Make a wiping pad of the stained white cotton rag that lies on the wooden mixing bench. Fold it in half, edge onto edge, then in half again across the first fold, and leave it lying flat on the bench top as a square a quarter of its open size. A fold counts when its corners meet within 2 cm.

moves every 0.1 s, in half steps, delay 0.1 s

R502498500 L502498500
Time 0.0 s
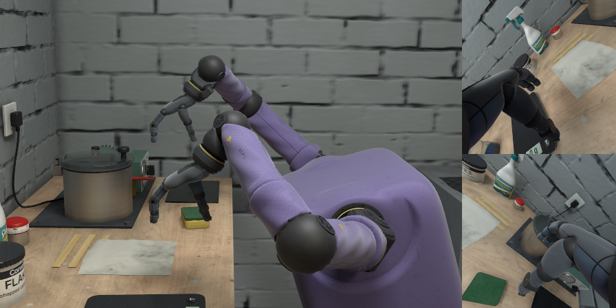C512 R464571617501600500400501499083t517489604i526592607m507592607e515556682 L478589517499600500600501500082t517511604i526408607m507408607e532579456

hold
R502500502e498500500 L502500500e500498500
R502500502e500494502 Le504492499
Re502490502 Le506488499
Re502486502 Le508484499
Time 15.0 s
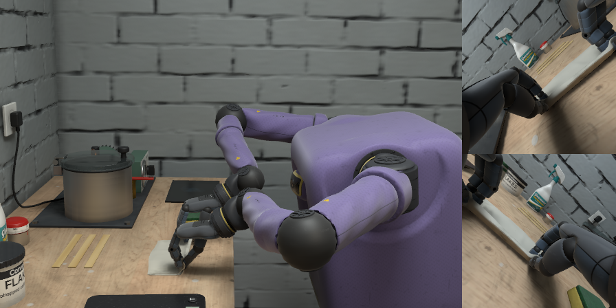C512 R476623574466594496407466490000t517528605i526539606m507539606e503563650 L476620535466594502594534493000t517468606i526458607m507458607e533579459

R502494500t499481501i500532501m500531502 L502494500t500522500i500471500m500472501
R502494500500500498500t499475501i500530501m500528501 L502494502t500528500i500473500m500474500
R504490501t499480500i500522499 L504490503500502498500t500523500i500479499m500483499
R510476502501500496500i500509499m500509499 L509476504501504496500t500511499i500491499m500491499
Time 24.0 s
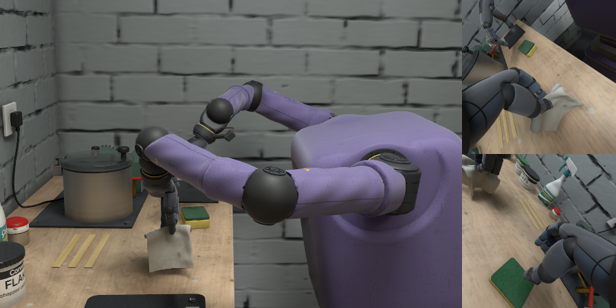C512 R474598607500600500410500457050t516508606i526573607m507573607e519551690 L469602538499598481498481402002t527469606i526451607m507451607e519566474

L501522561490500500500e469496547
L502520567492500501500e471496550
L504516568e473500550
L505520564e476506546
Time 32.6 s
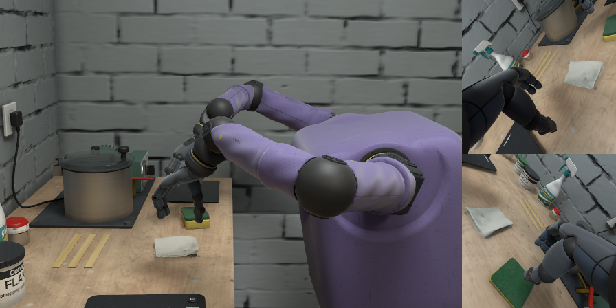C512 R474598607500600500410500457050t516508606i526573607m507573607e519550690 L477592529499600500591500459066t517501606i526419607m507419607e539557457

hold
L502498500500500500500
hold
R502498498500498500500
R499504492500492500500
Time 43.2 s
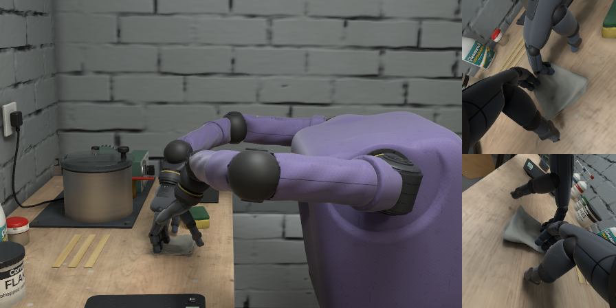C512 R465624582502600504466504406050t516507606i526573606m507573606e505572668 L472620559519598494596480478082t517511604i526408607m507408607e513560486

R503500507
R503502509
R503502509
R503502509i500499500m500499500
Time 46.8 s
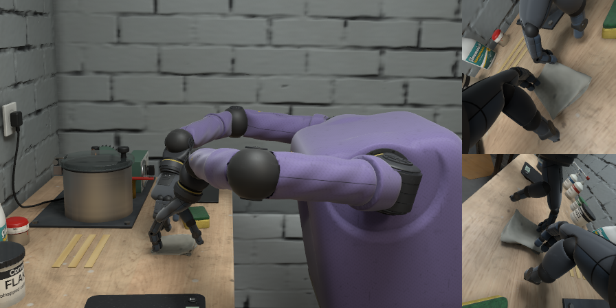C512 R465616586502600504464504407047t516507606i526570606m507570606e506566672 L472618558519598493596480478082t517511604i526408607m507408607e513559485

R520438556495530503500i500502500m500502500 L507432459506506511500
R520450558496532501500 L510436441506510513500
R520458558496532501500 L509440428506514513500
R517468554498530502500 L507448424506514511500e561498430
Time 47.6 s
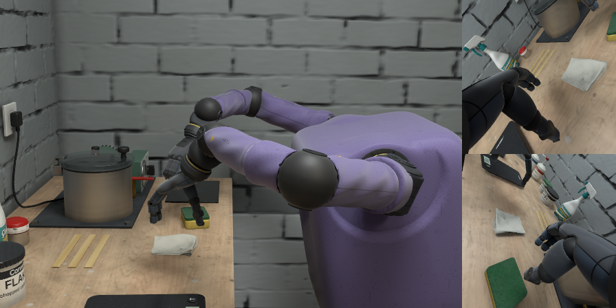C512 R472598607500600499429499430050t516507606i526573606m507573606e520554693 L474596535502600499593498463082t517511604i526408607m507408607e534556461

R503496507502506500500 L502490480502506502500
R502496502 L501494492
hold
hold
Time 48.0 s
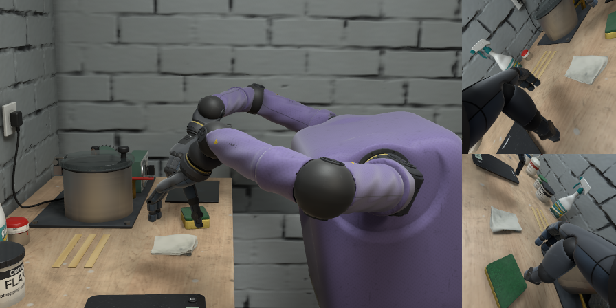C512 R472597609500600500425500434050t516507606i526573606m507573606e521553694 L474594529499600500591501458082t517511604i526408607m507408607e539558457

hold
hold
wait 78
R502506486500484498500t500492499i500508500m500508500 L500506514505498493500
R501516470500464498500t500490499i500510500m500510500 L495514528511492484500
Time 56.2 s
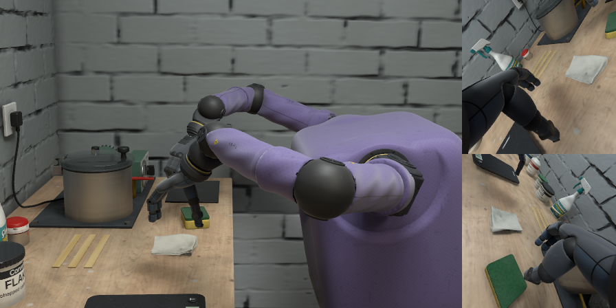C512 R472597609500600500426500433050t516507606i526573606m507573606e521553694 L475594529500600500591500459082t517511604i526408607m507408607e539558457

R499528457502450498500 L491524541516488478500
R499532449504442499500 L489530549518484477500
R497536447504440499500t501498500 L491532551521484475500e460506533
R497536449504442499500 L493532550520484477500
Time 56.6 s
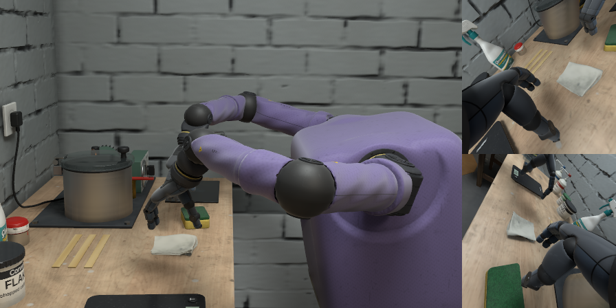C512 R472604599501600503456503410069t516498605i526582606m507582606e515559688 L473600539516598513594489467082t517511604i526408607m507408607e532559462

R497536457504448499500 L494532546518484481500
R496536463502456500500 L495532540515486484500
R497536471502464500500 L496530534513490486500
R500534478502472500500 L497528528512492490500
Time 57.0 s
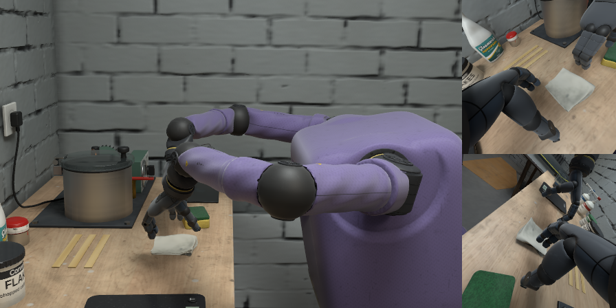C512 R471612590501600505491505401070t517497605i526583606m507583606e508567676 L471607548528592528595479475082t517511604i526408607m507408607e525562467

R499532484502478500500e489520468 L498524524509492494500
R500530488502484500500 L499522518505494495500
R499526494502490502500 L502520513505496497500
R501524496500492500500 L503520509503498496500
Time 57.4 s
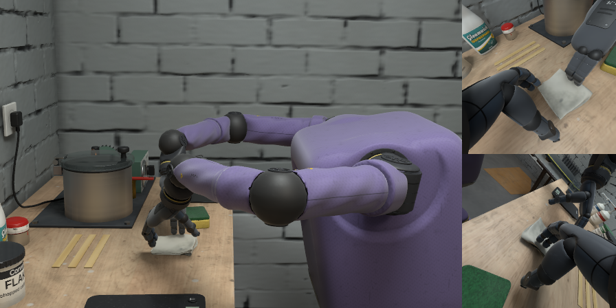C512 R470620587500600507507507400070t517497605i526583606m507583606e505572669 L470614553531588535594475478082t517511604i526408607m507408607e522566470

R502518498 L501514504
R502514500 L501510504
R502508502500500502500 L502506502
R502506502 L502504500
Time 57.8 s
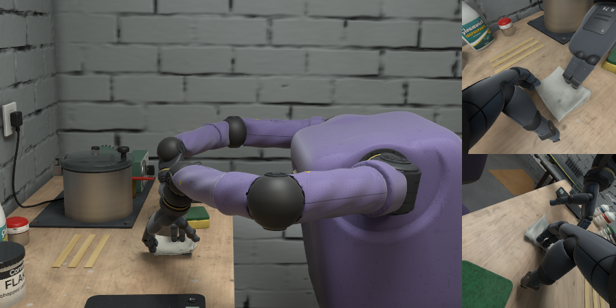C512 R470624586500600507509506401070t517497605i526583606m507583606e505575668 L470616554532588535594474479082t517511604i526408607m507408607e521567471

L502500500
hold
hold
Ri500500501m500500501
hold
hold
L502496502
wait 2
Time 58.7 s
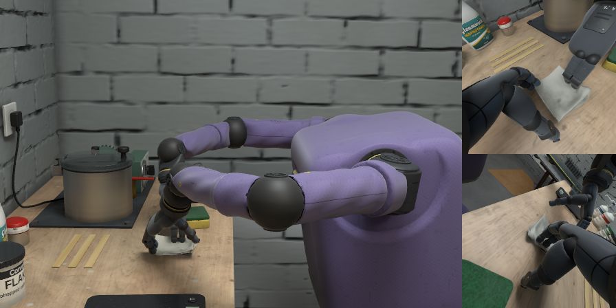C512 R470624586499600506509506401070t517497605i526583607m507583607e505575668 L470617554532588535594474479082t517511604i526408607m507408607e521567471

hold
hold
hold
Rm500500499
Ri500500499
hold
hold
hold
hold
Ri500500501m500500501
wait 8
L504502501
L506508501
L504508501
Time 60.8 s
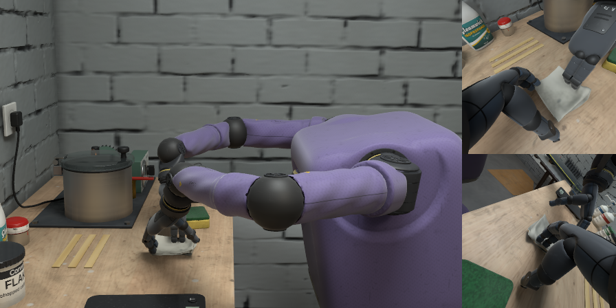C512 R470624586499600506509506401070t517497605i526583607m507583607e505575668 L470617554532588535594474479082t517511604i526408607m507408607e521568471

L502504502
L501500504
L503500507
L502500511
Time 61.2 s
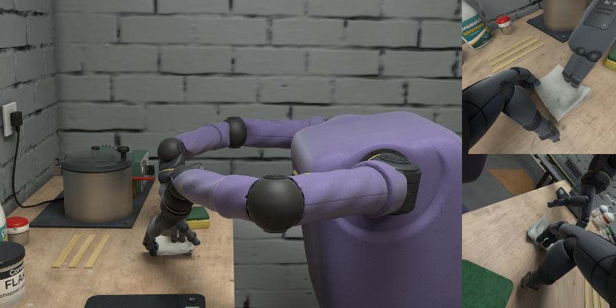C512 R470624586499600506509506401070t517497605i526583607m507583607e505575668 L470618555532588535594474479082t517511604i526408607m507408607e521568471

L502500513
L502500511
L502500511
L502500511
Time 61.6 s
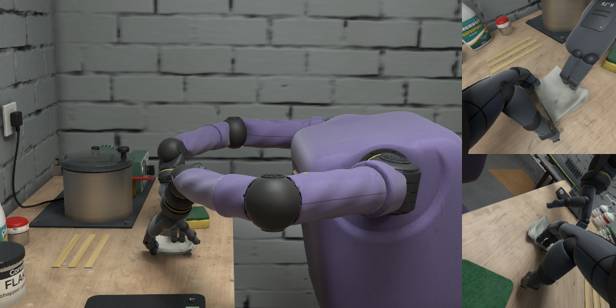C512 R470624586499600506509506401070t517497605i526583607m507583607e505575668 L470618556532588535594475479082t517511604i526408607m507408607e520568472

L503500509
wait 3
Rm500499500
hold
hold
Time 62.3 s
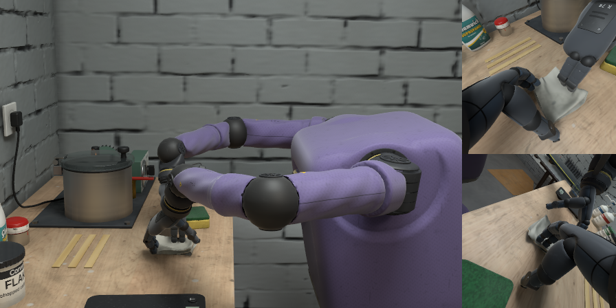C512 R470624586499600506509506401070t517497605i526583606m507583606e505575668 L470618558532588535594475479082t517511604i526408607m507408607e519568473

hold
Ri500500499
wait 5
Lm500499500
Ri500500501
hold
Rm500500501
hold
hold
L502500502
L503500505489504502500e489484516
L503500507477506504500
Ri500500499m500500499 L505500509468508507500
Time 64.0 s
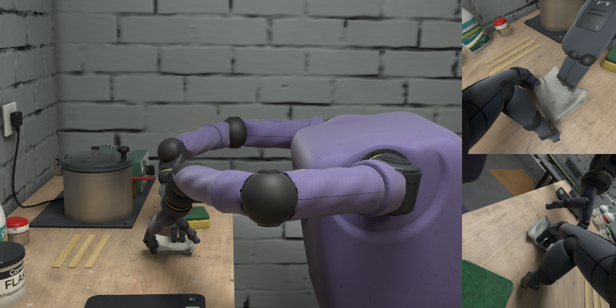C512 R470624586499600506509506401070t517497605i526583607m507583607e505575668 L470619558531590530594475479082t517511604i526408606m507408606e519567474

L503500507466510506500
L503500505469510505500
L503500505475508506500
L505502505479506504500
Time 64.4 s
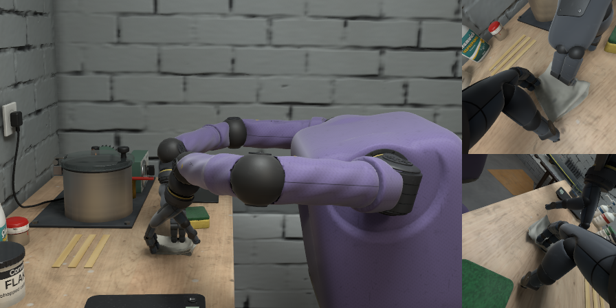C512 R470624586499600506509506401070t517497605i526583606m507583606e505575668 L470619559528596507594474479082t517511604i526408606m507408606e515561482

Ri500500501m500500501 L504502503485504503500
R502490502 L504502501492502501500
R498478500
R489470496500504500500 Lm500501500
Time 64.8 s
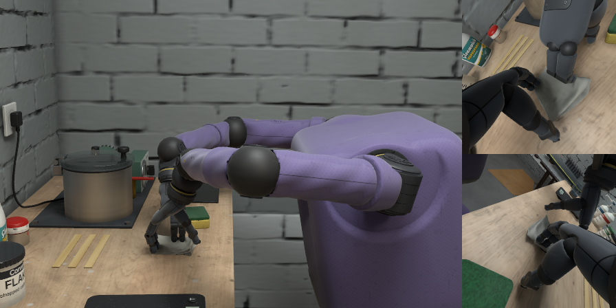C512 R469622586500600506509506401070t517497605i526583607m507583607e505574668 L470619559525597497594475478082t517511604i526408606m507408606e513559486

R481470493498508500500 Lm500501500
R473482491496508499500
R471496491494508499500
R479506492496508499500e497504483
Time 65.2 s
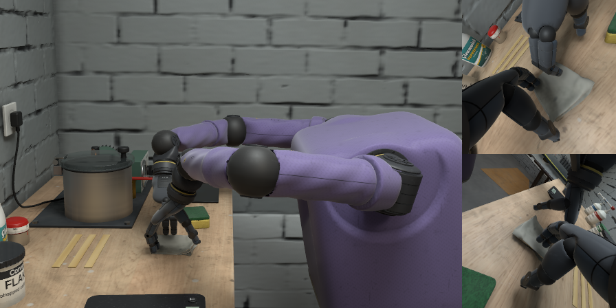C512 R465619585500600504504504400070t517497605i526583607m507583607e504573666 L470619559525597497594475478082t517511604i526408606m507408606e513559486

R489508494500506502500
R496504497
Li500500501
hold
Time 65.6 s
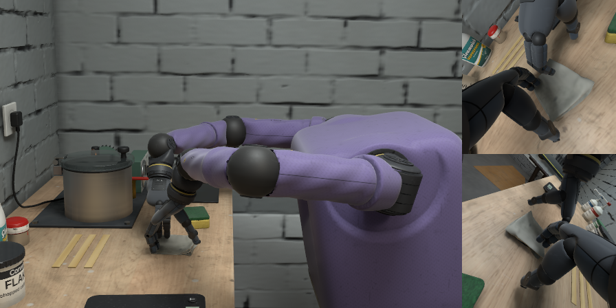C512 R462620584500600503501503400070t517497605i526583607m507583607e504574663 L470619559525597497594475478082t517511604i526408606m507408606e513558486

R502498500
Li500501501
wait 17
R502506500
R502514500
R502516500
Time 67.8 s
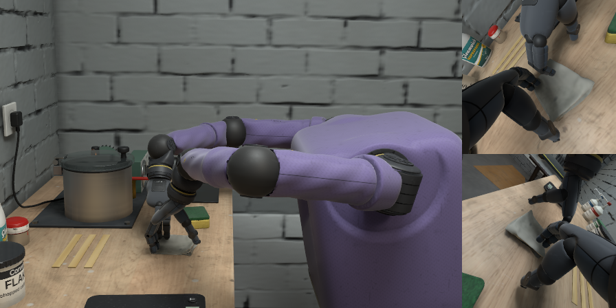C512 R462622584500600503501503400070t517497605i526583607m507583607e504574663 L470619559525597497594475478082t517511604i526408606m507408606e513558486

R502514500
R502510500
R502504500 L502500498503498496500
R504502501 L503492494515496495500
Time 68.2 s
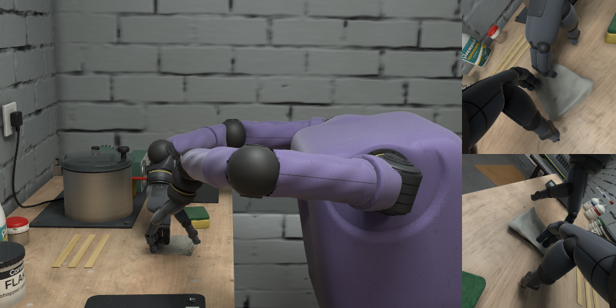C512 R462624584500600503501503400070t517497605i526583607m507583607e504576663 L470619559525597498594475478082t517511604i526408607m507408607e513558486

L502488488528492493500
L501488482534490492500
L502492480534490492500m500499500
L501496482534490492500i500499500
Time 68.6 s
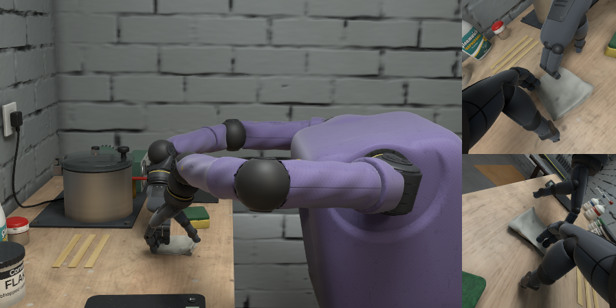C512 R462624584500600503501503400070t517497605i526583607m507583607e504576664 L470617557530594518594474479082t517511604i526409607m507409607e516562479

L500500486532490493500
Ri500500499m500500499 L501504492519494497500e514518480
L502506500e500504500
L503502509
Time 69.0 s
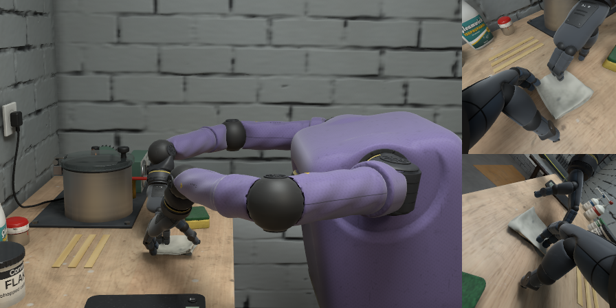C512 R462624584500600503501503400070t517497605i526583606m507583606e504576664 L470618555532588536594475479082t517511604i526408607m507408607e521568471

L502500513500500500500
L502498513
Ri500500501m500500501 L502498513
L502498513
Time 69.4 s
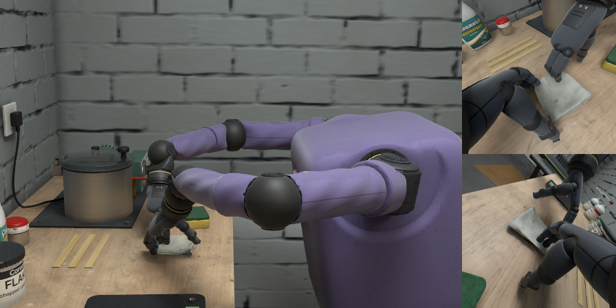C512 R462625584500600503501503400070t517497605i526583606m507583606e504576664 L470618557532588536594475479082t517511604i526408607m507408607e520567472

L502498513
R502500500 L500498510
L500498510m500500499
L503498509
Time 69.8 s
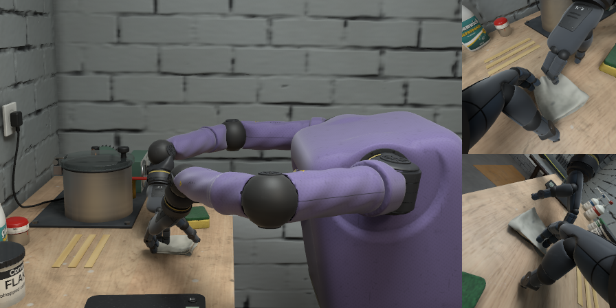C512 R462624583500600503501503400070t517497605i526583607m507583607e504576663 L470618559532588536594475479082t517511604i526408607m507408607e519567474

L503498507
hold
Ri500501500m500501500 Lm500501500
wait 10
Ri500501500m500501500
hold
hold
hold
hold
hold
Lm500499500
Lm500499500
Lm500499500
L502498498m500501500
L503496494
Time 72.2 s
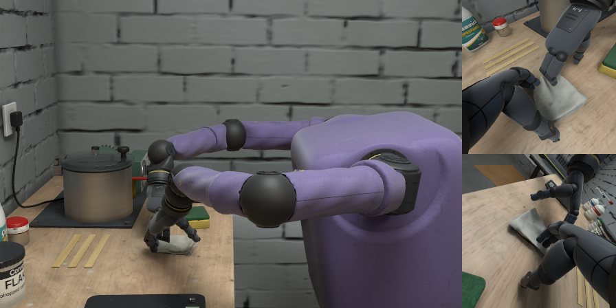C512 R462624584500600503501503400070t517497605i526583606m507583606e504576663 L470618560532588536594475479082t517511604i526408607m507408607e519567475

L502494488m500501500
Ri500501500m500501500 L503492484
L502488480
L502484476
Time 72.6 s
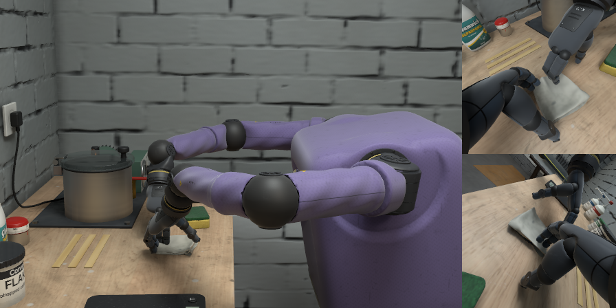C512 R462624584500600503501503400070t517497605i526583606m507583606e504576663 L470618557532588536594474479082t517511604i526408607m507408607e520567472

L502484476
L502486480
L502490488
Ri500501501m500501501
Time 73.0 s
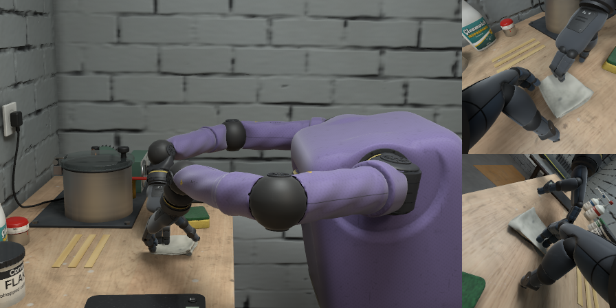C512 R462624583500600503501503400070t517497605i526583606m507583606e504576663 L470615553532588536594475479082t517511604i526408607m507408607e522567470

hold
L502498500
Ri500501500m500501500
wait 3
L502498500
hold
Ri500500499m500500499
L502498500
hold
L502498500
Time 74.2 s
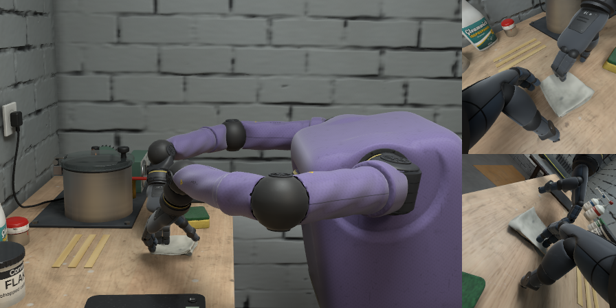C512 R462624583500600503501503400070t517497605i526583607m507583607e504576663 L470615552532588536594475479082t517511604i526408607m507408607e523567469

hold
hold
hold
hold
Ri500500501m500500501
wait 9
L502496500
R504494503 L499490494495504503500
R504484503 L495480483490510508500
R503466505500504500500i500500499m500500499 L491470472487514514500
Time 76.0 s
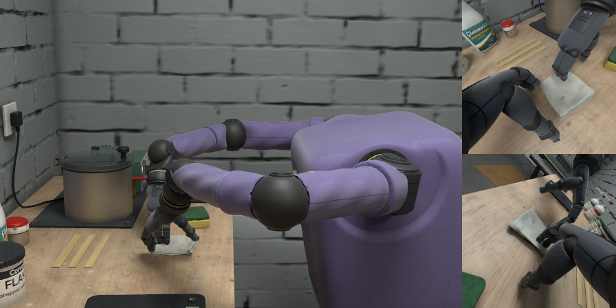C512 R462624584500600503501503400070t517497605i526583607m507583607e504576663 L470614551531589533594476478082t517511604i526408607m507408607e523566469

R506450509500510500500 L488462465485516518500
R512436522498520500500 L485458461482518521500e509474495
R518428538496528499500e517454554 L485456461480520521500
R521430554496534501500 L485458461482518521500
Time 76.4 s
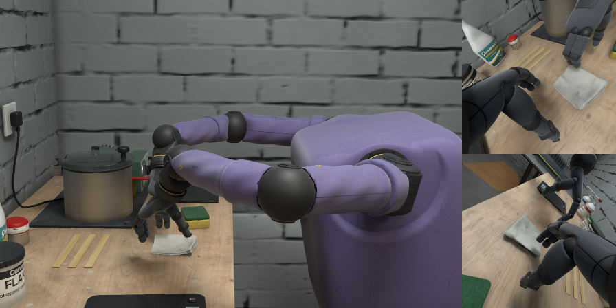C512 R463613587501600502490502401070t517497605i526583606m507583606e505571668 L466607542521596519594485468082t517511604i526408607m507408607e525562467

R522436561496536501500i500500501m500500501 L487460461482516521500
R522450561496536499500 L488464463484514520500
R522458559498536500500 L488468467487514518500
R520470550500536500500 L490474474489510514500
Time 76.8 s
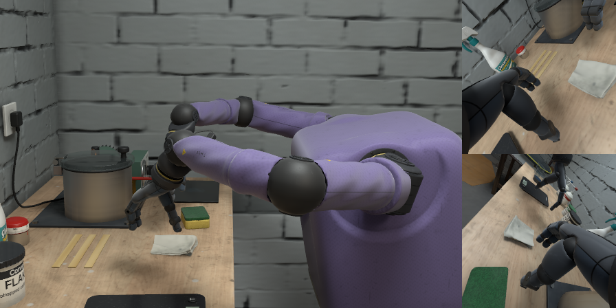C512 R467601599500600499464499407070t517497605i526583607m507583607e512562683 L462599534508600505591495458082t517511604i526408607m507408607e529559465

R517478540500534500500e528472535 L493480483492508513500
R514486527500526500500 L496486489
R512490514500520500500 L499490492497502506500
R507496505 L501494496
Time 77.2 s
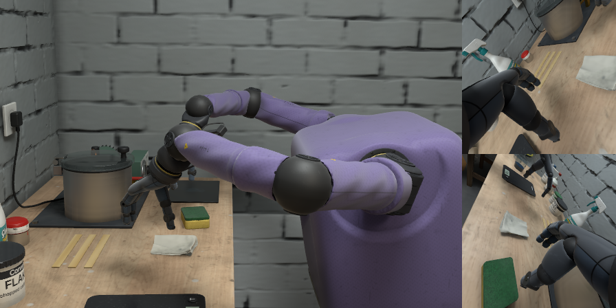C512 R470597607500600499444499417070t517497605i526583607m507583607e518556692 L460595530501600500589499454082t517511604i526408607m507408607e531558463

hold
hold
hold
hold
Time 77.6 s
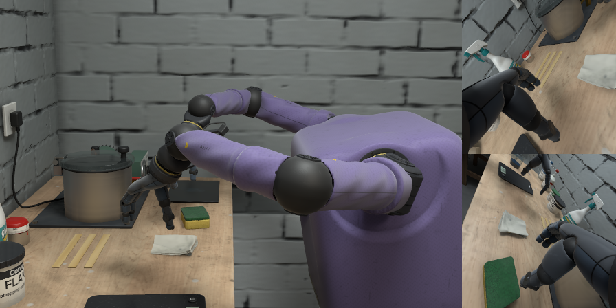C512 R471597607500600499442499419070t517497605i526583607m507583607e519555693 L460595530500600500589500454082t517511604i526408607m507408607e531558463

hold
hold
hold
hold
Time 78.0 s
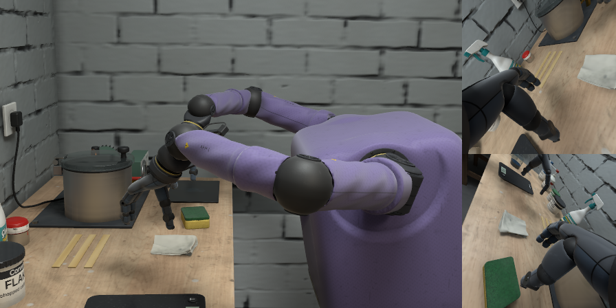C512 R471597607500600499442499418070t517497605i526583607m507583607e519555693 L460595530500600500589500454082t517511604i526408607m507408607e531558463

hold
hold
hold
hold
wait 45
done
